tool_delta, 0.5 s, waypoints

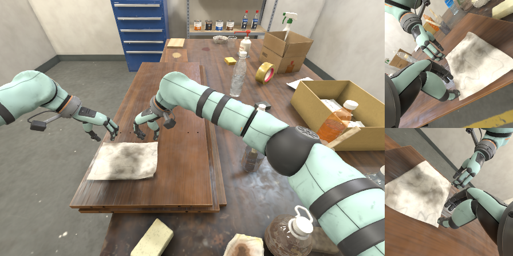R -138 391 372, 0 100 -1, -99 0 15, 28, tips 13 19 105, 18 59 105, 3 60 105. L -275 392 367, 0 100 0, -98 0 -19, 28, tips 13 -19 104, 17 -60 106, 3 -60 105. Camera 483, 0 69 73, 100 -1 0

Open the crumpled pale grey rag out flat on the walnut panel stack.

R503502531500499498501t500500500i500500500m500500500 L501500531500500502500t500500500i500499499m500501500
